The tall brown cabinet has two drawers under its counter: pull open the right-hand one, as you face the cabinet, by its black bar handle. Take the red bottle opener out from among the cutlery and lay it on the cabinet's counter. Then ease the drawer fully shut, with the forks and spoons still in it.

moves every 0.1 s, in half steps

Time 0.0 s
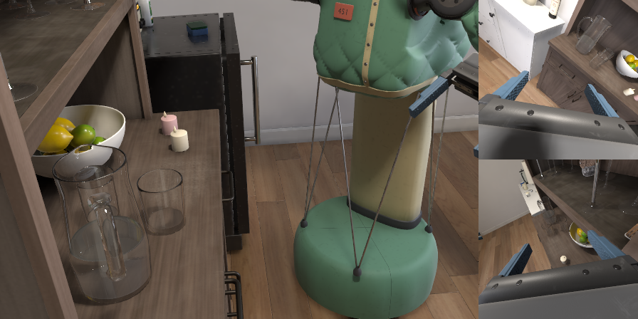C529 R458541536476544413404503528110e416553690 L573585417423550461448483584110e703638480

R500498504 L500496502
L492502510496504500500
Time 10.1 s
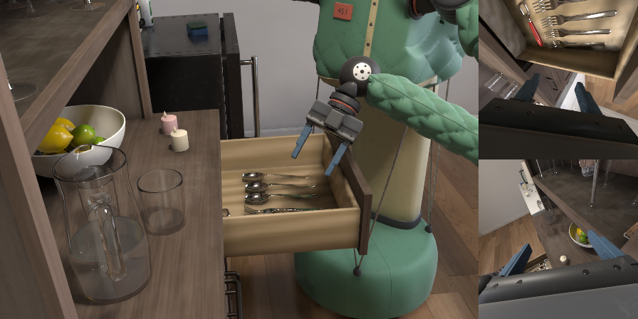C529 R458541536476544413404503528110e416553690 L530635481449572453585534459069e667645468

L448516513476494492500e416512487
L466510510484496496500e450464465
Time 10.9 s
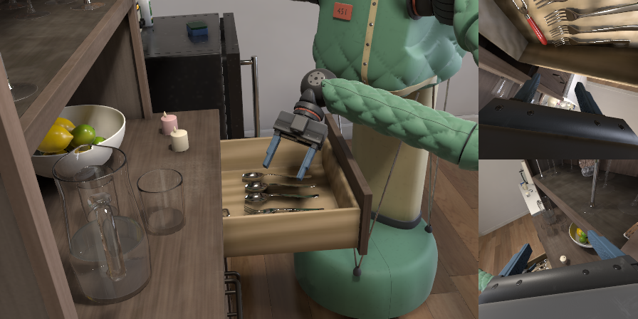C529 R458541536476544413404503528110e416552690 L517640484456562436588519457069e645618450

L468516510492498498500e426418469
L470512510494498498500e434438479
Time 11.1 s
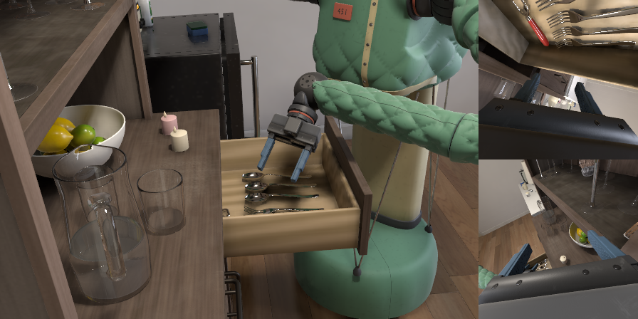C529 R458541536476544413404503528110e416552690 L513642485457560433589517458069e637608446

L484506506e462468490
L498498502500500498500e490494498
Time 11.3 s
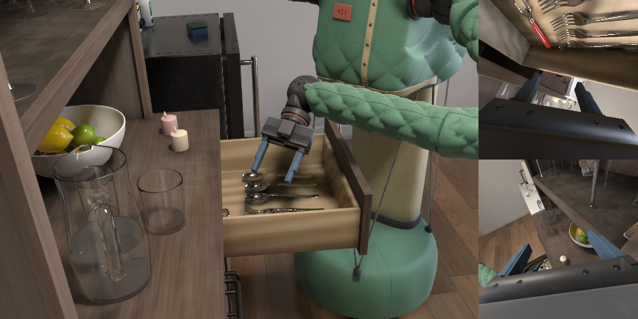C529 R458541536476544413404503528110e416553690 L511643486458560432590515458069e632604445

L504498500e498500500
Le498500500
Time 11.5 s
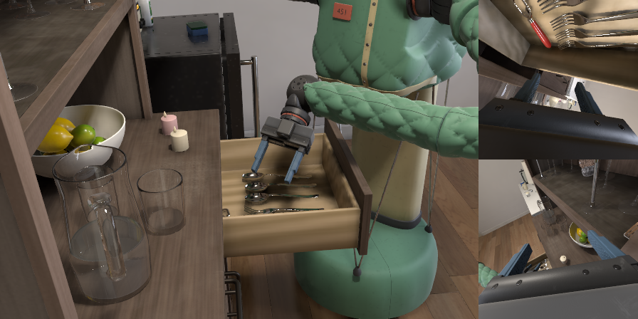C529 R458541536476544413404503528110e416552690 L511643486458560432589515458069e632604445

hold
R502498500
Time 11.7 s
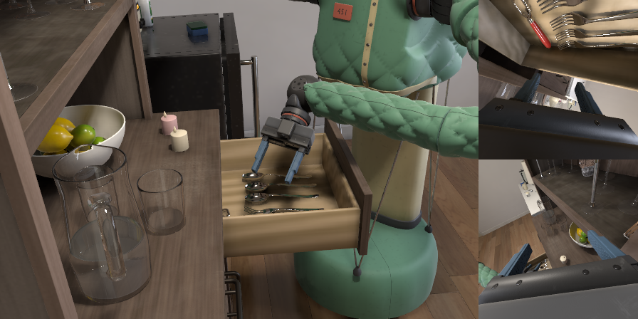C529 R458541536476544413404503528110e416552690 L511644486458560432589515458069e632604445

L502498502
L502498502
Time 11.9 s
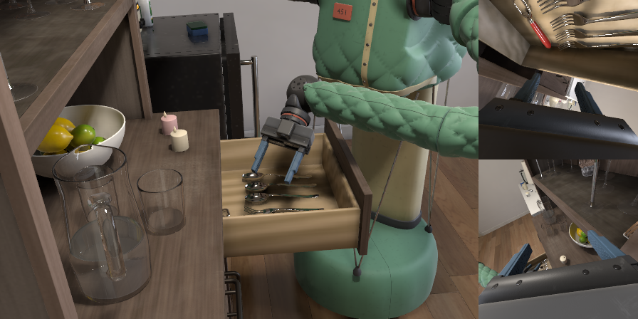C529 R458541536476544413404503528110e416553690 L511644486458560432589515458069e632604445

hold
hold
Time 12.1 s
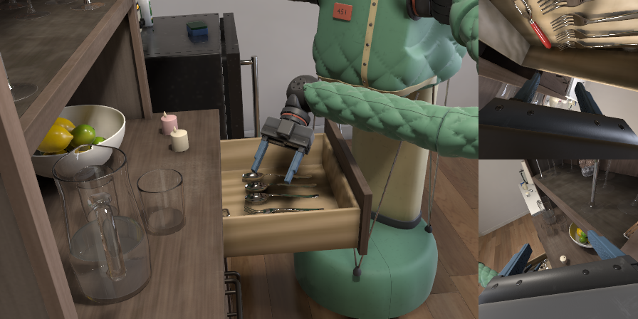C529 R458541536476544413404503528110e416553690 L511644486458560432589515458069e632604445

L502498502e496494498
Le488474494
